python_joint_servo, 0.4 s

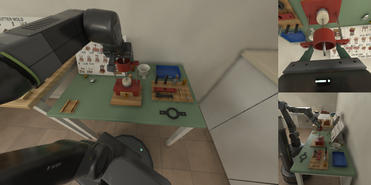R joints 71 -5 94 4 52 -7, 148 -409 269, 26 -57 -78, 91 42 0, 79. Torso joints 239. Base. Head -61 50. Camera -133 -68 525, 31 -56 -77, -88 -48 0
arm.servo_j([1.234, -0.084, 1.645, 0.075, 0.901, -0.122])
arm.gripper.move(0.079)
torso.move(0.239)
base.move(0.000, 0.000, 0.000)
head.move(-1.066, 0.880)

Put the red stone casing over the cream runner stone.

arm.servo_j([1.235, -0.082, 1.668, 0.076, 0.878, -0.125])
arm.gripper.move(0.069)
